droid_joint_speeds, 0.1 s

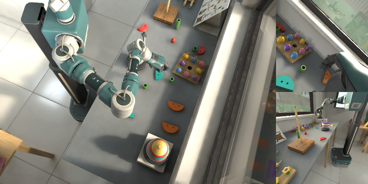R joints 91 40 -101 126 40 -86 99, 506 -60 1001, 13 -1 -99, 98 -14 13, 57, tips 15 10 124, 23 83 125, 7 83 126, -10 40 66, -21 39 59. Torso joints 729. Base. Camera 384 -653 2061, 1 38 -93, 100 5 4

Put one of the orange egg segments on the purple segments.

[-0.12, -0.11, 0.04, -0.26, 0.06, -0.38, 0.38, 0.40, 0.000, 0.000, 0.000, 0.000, 0.000, 0.000, 0.000, 0.000, 0.000, 0.000, 0.000, 0.000, 0.000, 0.000, 0.000, -0.001, 0.000, 0.000, 0.00]
